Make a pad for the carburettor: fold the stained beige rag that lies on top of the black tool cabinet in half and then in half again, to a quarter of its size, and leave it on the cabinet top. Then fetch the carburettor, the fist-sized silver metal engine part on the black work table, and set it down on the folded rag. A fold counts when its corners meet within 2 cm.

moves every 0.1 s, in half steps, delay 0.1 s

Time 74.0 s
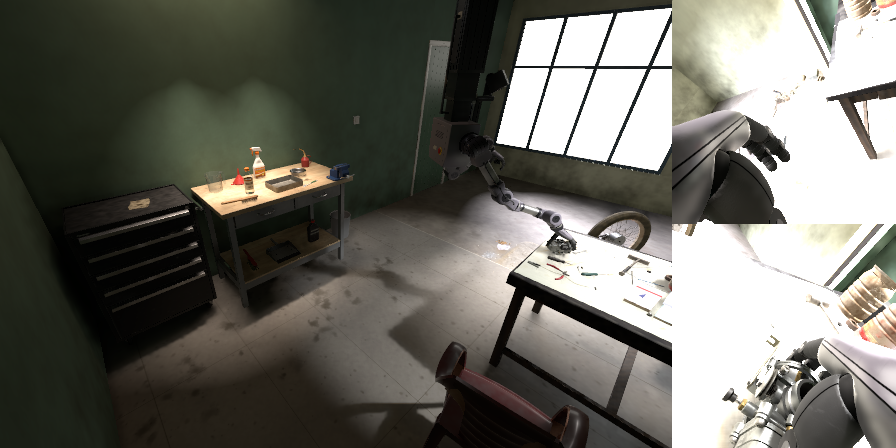C529 R846754634501600500598499481096t515482620i527615619m505614621r484610619l460605600e747678652 L802680789500600500403500522070t514496624i524411625m505411625r489460566l473462559e721686786

R496494501i503487504m499491502r497496501
R496484501i503487505m499491502r497496501
R500472500i503487505m499491502r497497501
R509462499i503488504m499492501r496498501
R508464497t500520506i503488504r496498501
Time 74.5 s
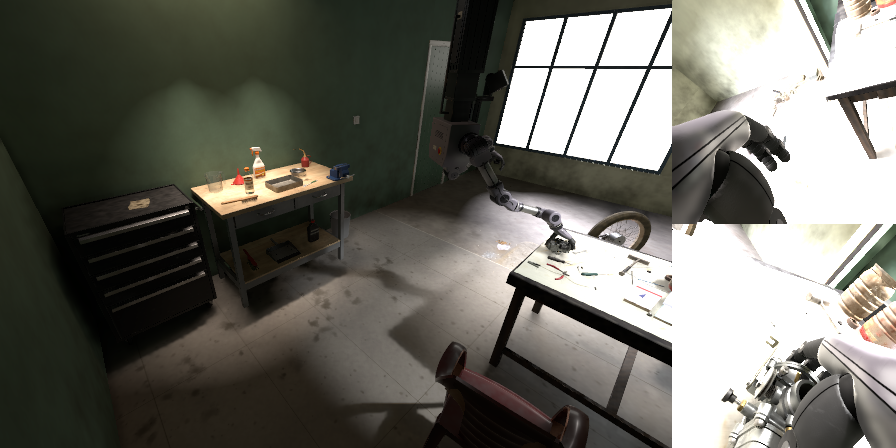C529 R844752634500600500598500481096t515482620i527614619m505613621r484609620l460605600e745679652 L802680789500600500403500522070t514496624i524411625m505411625r489460566l473462559e721686786

R502474499i503488504r496497501
R502484499t500522506i503487505m499490503r496497501l500500501
Rt501526505i503484506m499488504r496497501l501497503
Ri503484506m499488504r496497501
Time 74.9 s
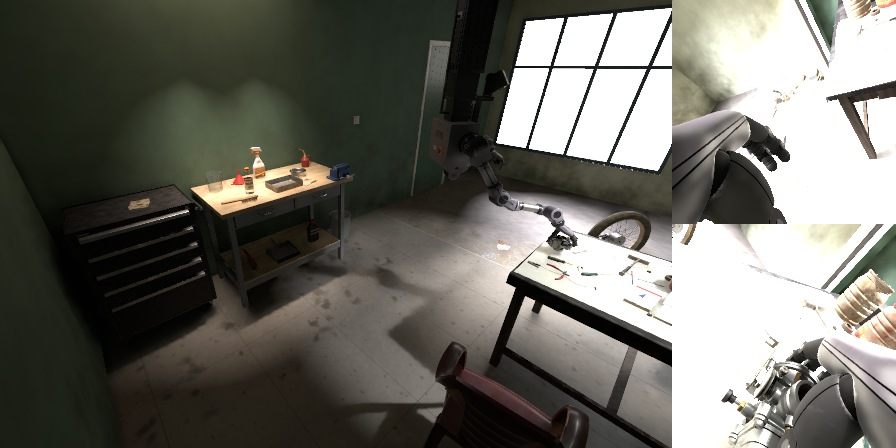C529 R845747634500600500598500481096t515481620i527614619m505613621r484609620l460605601e744680651 L802680789500600500403500522070t514496624i524411625m505411625r489460566l473462559e721686786

Ri503484506m499488503r496497501
Rt501526505i503484505m499489502r496497501
Ri503484505m499489502r496497501
Ri503484505m499489502r496497501
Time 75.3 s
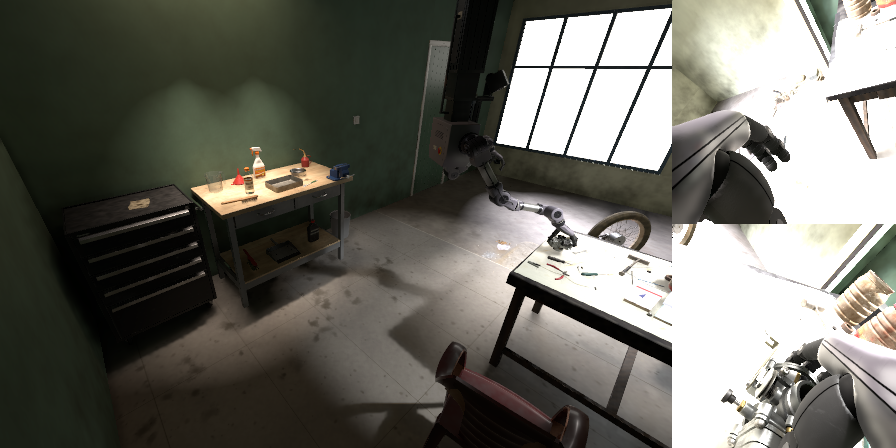C529 R845747634500600500598500481096t516482620i527614620m505613623r484608620l460602603e744680651 L802680789500600500403500522070t514496624i524411625m505411625r489460566l473462559e721686786

Rt500525505i503483506m499488502r496496501
R500492500i503483505r496496501
R502476499i503483505r496496501
R502458499t500525504i503483505r496496501
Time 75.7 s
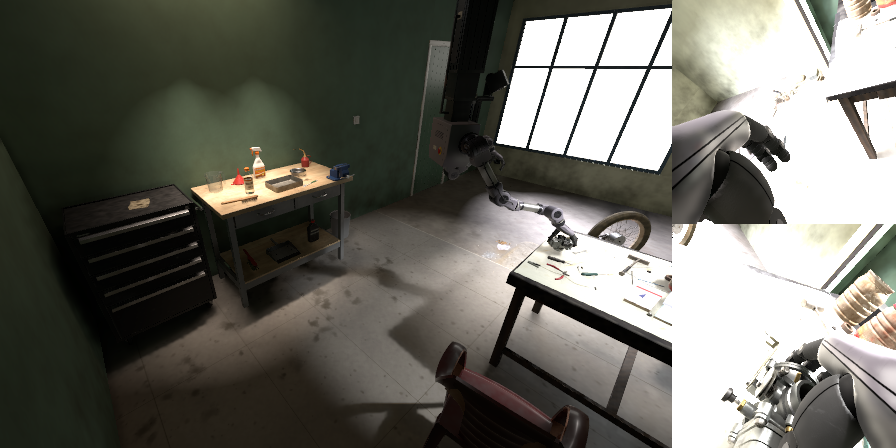C529 R845746634500600500598500481096t516483620i527614620m505613623r484608620l460602603e744680651 L802680789500600500403500522070t514496624i524411625m505411625r489460566l473462559e721686786

R504436495i503483505r496496501
R502422492t499525504i503483506r496496501
R503412486i503482506r496495501
R502408482i503481506r496495502
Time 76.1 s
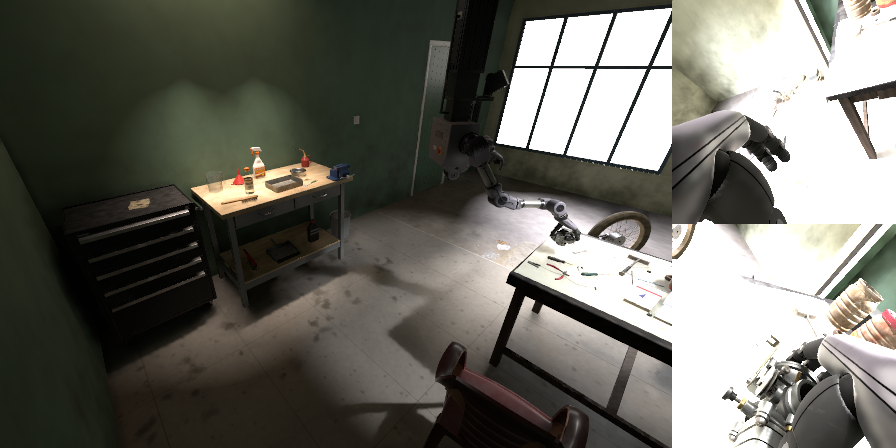C529 R845734633500600500598500481096t516484621i527615619m505614622r484609620l460602603e741681649 L802680789500600500403500522070t514496624i524411625m505411625r489460566l473462559e721686786

R504406473500502500500i503481507r496495502
R504404466i503481507r496495502
R504406459i503481507r496493502
R503412455i503480506r496493502
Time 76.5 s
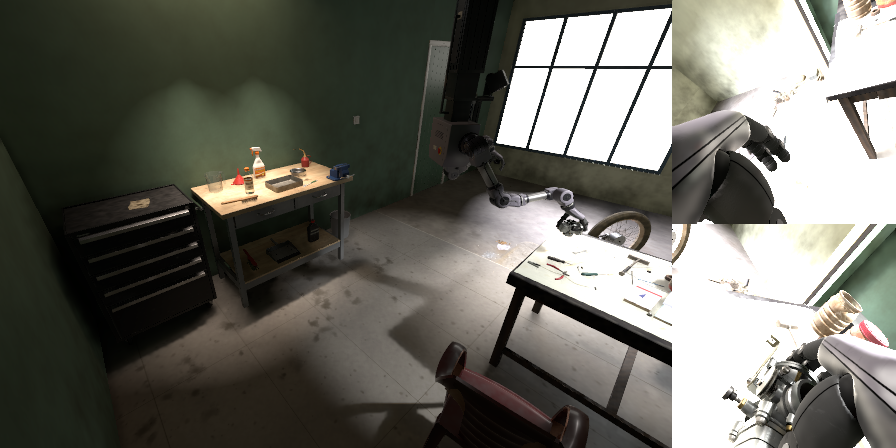C529 R845715628501600500598499480096t516484621i527616619m505614622r484609621l460602603e742680644 L802680789500600500403500522070t514496624i524411625m505411625r489460566l473462559e721686786

R503418447i503480506m500487502r496493502
R505420442i503480506r496493502
R504424437500502500500i503481507r496493502
R503426433t498524504i503481507r496493502
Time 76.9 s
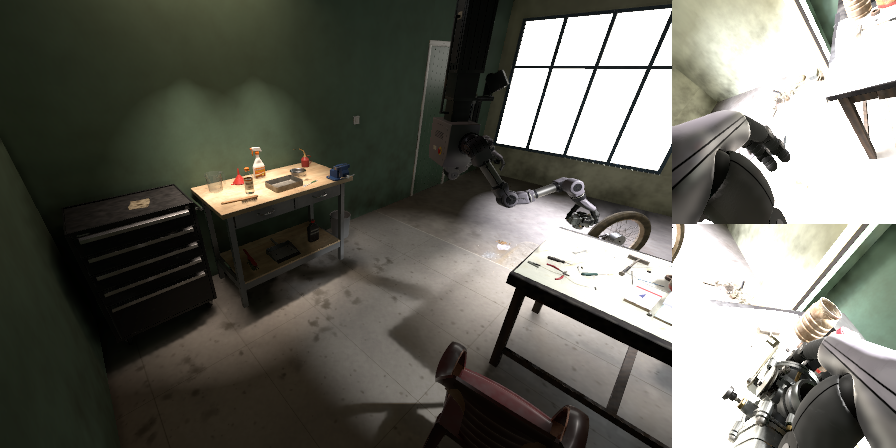C529 R846698617500600500598500480096t516484621i527616619m505614622r484609621l460602603e746675634 L802680789500600500403500522070t514496624i524411625m505411625r489460566l473462559e721686786

R503436428i503480507r496493502
R504442423500502500500i503480506r496493502
R504448416i504480506r496493502
R504454416i504481506r496493502
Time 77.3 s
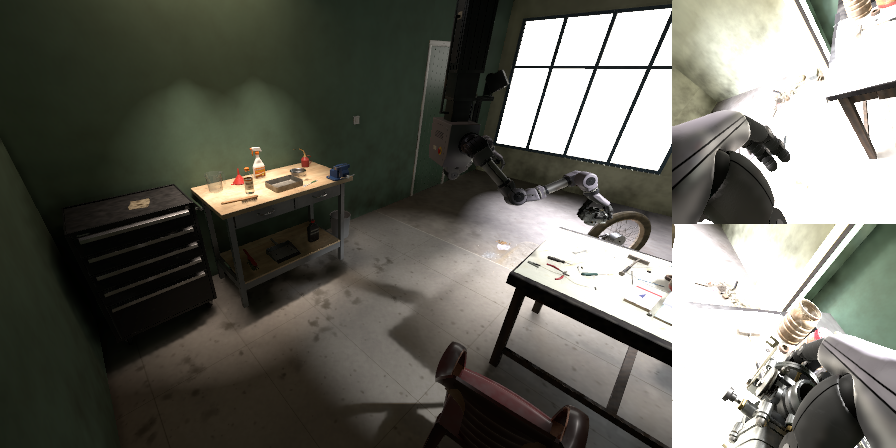C529 R846683599500600500598500479096t515484621i527615619m505614622r484609621l460602603e750664619 L802680789500600500403500522070t514496624i524411625m505411625r489460566l473462559e721686786

R505464420500502500500t500525504i504481506r496493502
R503470428i504481506r496493502
R501478444i504481506r496493502
R502486463i504481506r496493502
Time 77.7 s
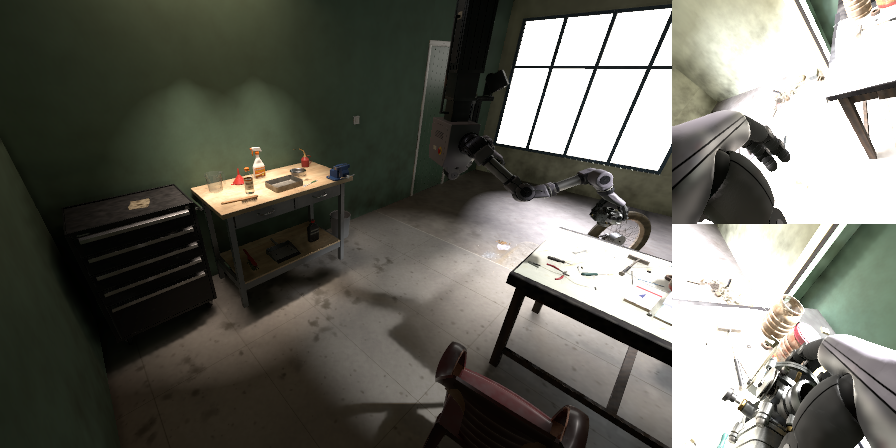C529 R847676584500600501598500478096t515484621i527615619m505614622r484609621l460602603e752657613 L802680789500600500403500522070t514496624i524411625m505411625r489460566l473462559e721686786

R501492480i504481506r496493502
Ri504481506m500488501r496493502
Ri504481506r496493502
Ri504481506r496493502
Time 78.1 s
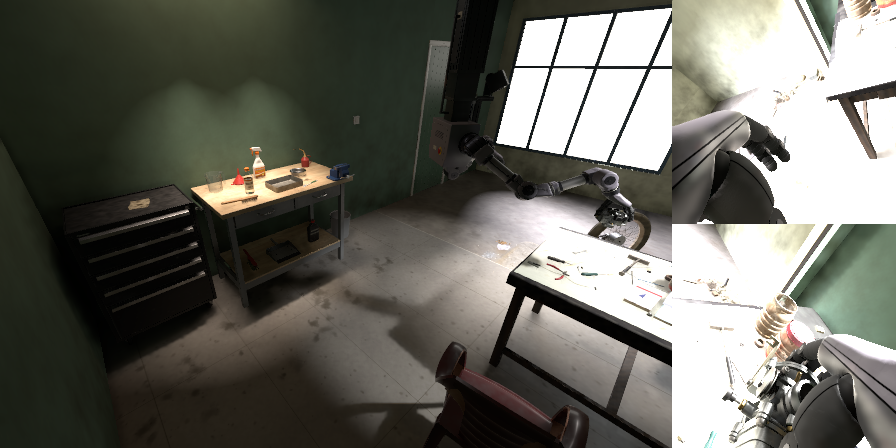C529 R847675579500600500597500478096t515484621i527615619m505614622r484609621l460602603e752654611 L802680789500600500403500522070t514496624i524411625m505411625r489460566l473462559e721686786

Ri504481506r496493502
Rt501525504i504481506r496493502
Ri504481506r495493502 E494495
Ri504481506r495493502 E475479
Rt500525504i504481506r495493502 E453460
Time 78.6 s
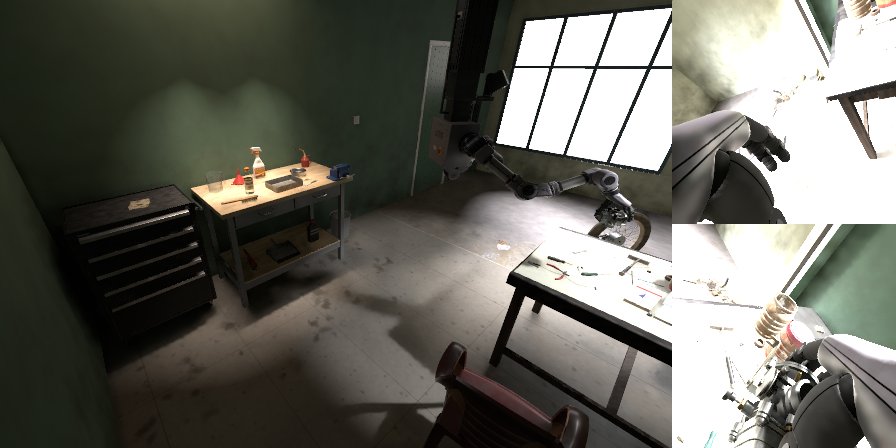C529 R847675579500600500597500478096t516484621i527615619m505614622r484608621l460602603e752654611 L802680789500600500403500522070t514496624i524411625m505411625r489460566l473462559e721686786

Ri504480506r495493502 E444451
Rt499525504i504480506r495493502 E456462
Ri504480506r495493502
Ri504481506r495493502
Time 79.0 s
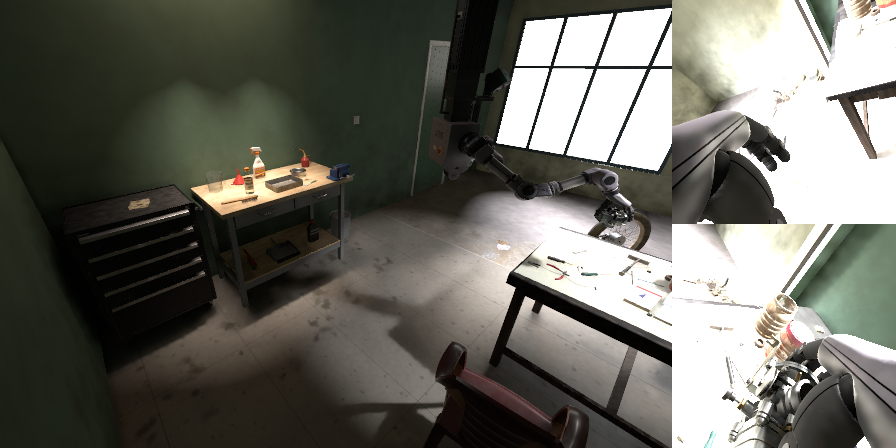C529 R847675579500600500597500478096t516484621i527615619m505614622r484608621l460602603e752654611 L802680789500600500403500522070t514496624i524411625m505411625r489460566l473462559e721686786

Ri504481506r495493502
Ri504480506r495493502
Ri504480506r495493502
Ri504480506m500489502r495494502
Ri504480506r495494502
Ri504480506r495493502
Ri504480507r495493502 B499500499
Ri504480507r495493502 B498500498
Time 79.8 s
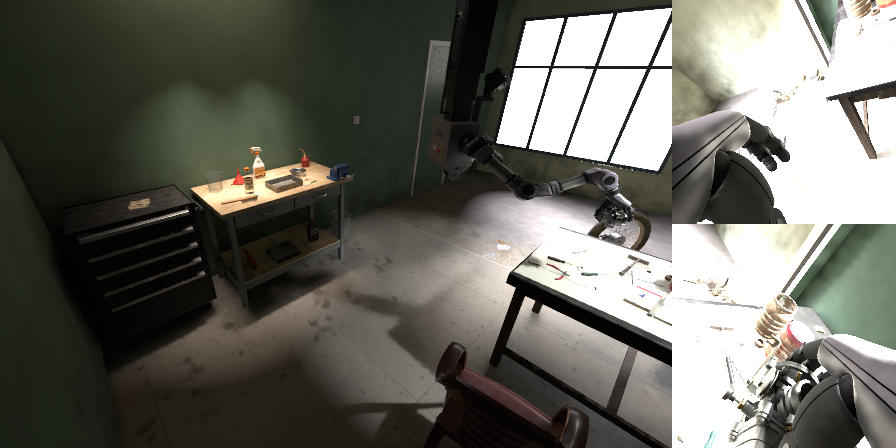C529 R847675579500600500597500478096t515484621i527615619m505614622r484609621l460602603e752654611 L802680789500600500403500522070t514496624i524411625m505411625r489460566l473462559e721686786

Ri504480507r495493502 B496499496
Ri504480506r495493502 B495499495
Ri504480506r495493502 B493499493
Ri504480506r495493502 B492499492
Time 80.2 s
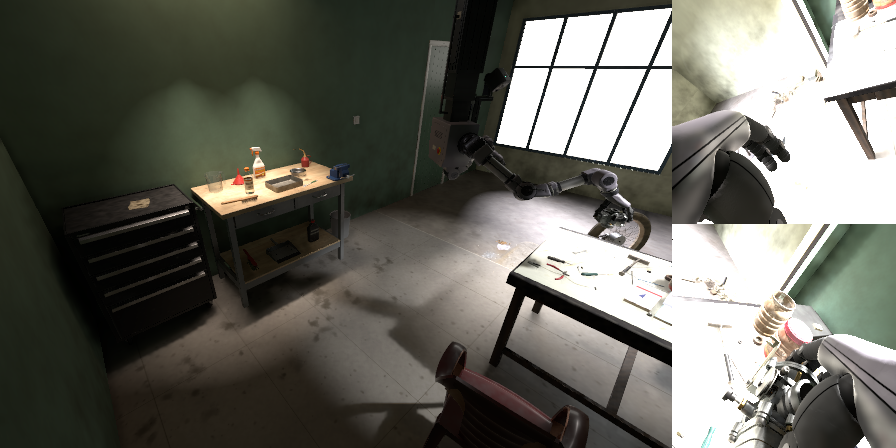C529 R844675577500600500597500477096t515484621i527615619m505614622r484609621l460602603e750654610 L801680788500600500403500523070t514496624i524411625m505411625r489460566l473462559e720686785

Ri505480506r495493502 B491499491
Ri505480506r495493502 B491498491
Rt499526504i505480506r495493502 B491498490
Ri505480507r495493502 B490498490
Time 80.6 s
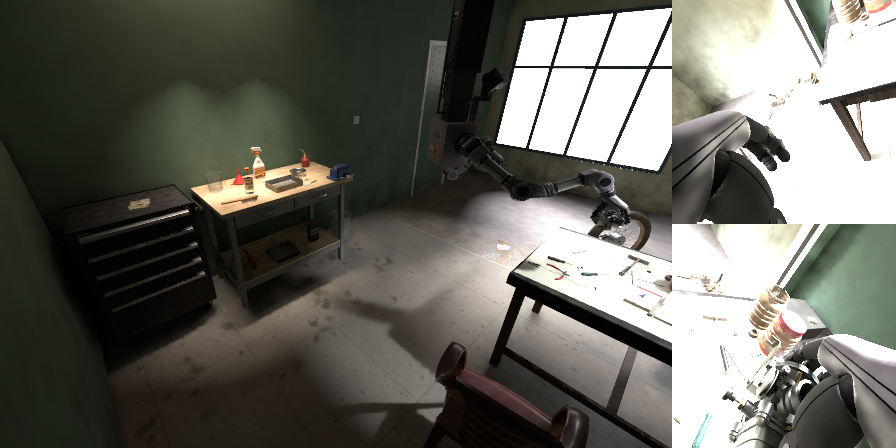C529 R837675572500600500597500474096t515484621i527615619m505614622r484608621l460602603e743654607 L799680784500600500403500526070t514496624i524411625m505411625r489460566l473462559e718686783

Ri505480507r495493502 B490499490
Ri505480507r495493502 B491499490
Ri505479506r495493502 B491499490
Ri505479506r495493502 B491499491
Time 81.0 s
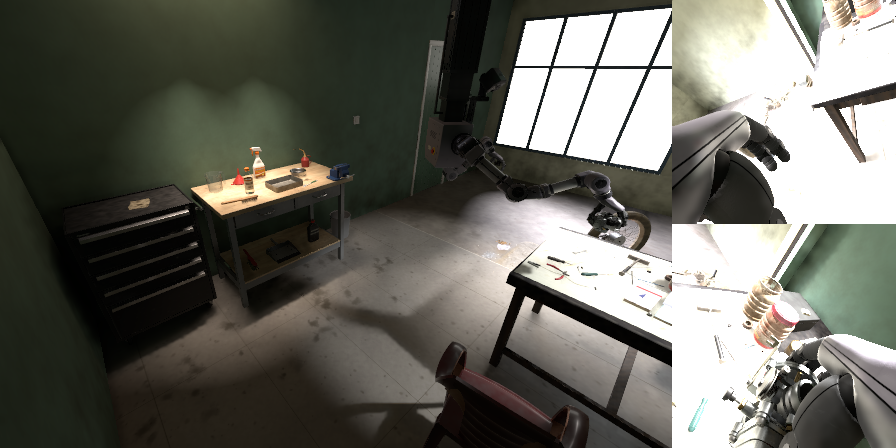C529 R828675566500600500596500471096t515484621i527616619m505614622r484609621l460602603e736654604 L797680779500600500404500529070t514496624i524411625m505411625r489460566l473462559e717686781

Ri505479506r494493502 B492499493
Rt500526504i505480506r494493502 B494499494
Ri505480506r494493502 B496499495
Ri505479507r494493502 B497499496
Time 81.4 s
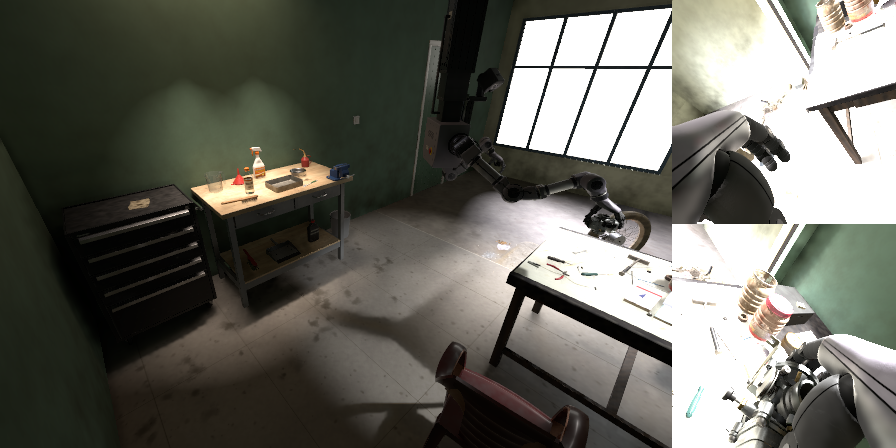C529 R821675562500600500595500469096t515484621i527615619m505614622r484609621l460602603e730654602 L795680776500600500405500531070t514496624i524411625m505411625r489460566l473462559e715686779

Ri505479507r494493502
Ri505479507r494493502 B497500498
Ri505479506m500489501r494493502 B491499491
Ri505479506r494493502 B481497481
